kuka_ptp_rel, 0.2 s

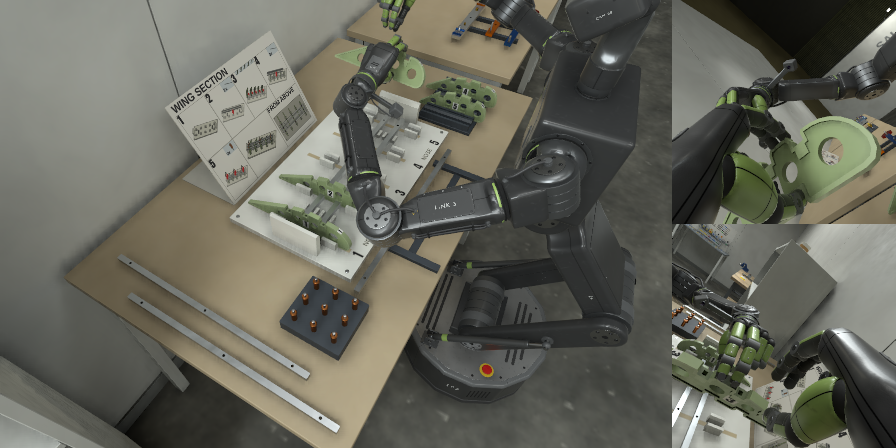R joints 86 53 -56 86 133 -68 -44, 499 -155 331, 10 53 -84, 16 83 54, 27, tips 16 26 124, 24 68 126, 6 68 125, -10 40 66, -21 39 60. L joints 67 27 -59 92 141 -40 -69, 461 -89 266, 0 -84 -54, 11 54 -84, 52, tips 15 -20 124, 24 -87 126, 7 -88 126, -10 -43 56, -22 -42 51. Torso joints 379. Base. Camera 162 886 884, 27 -56 -78, -90 -43 0

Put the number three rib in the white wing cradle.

R: PTP_REL {A1 0.08, A2 -0.51, A3 0.06, A4 -0.62, A5 0.25, A6 -0.60, A7 -0.41}
R: GRIP(27.1)
L: PTP_REL {A1 -0.16, A2 0.05, A3 0.17, A4 0.05, A5 0.08, A6 0.20, A7 0.08}
L: GRIP(37.3)
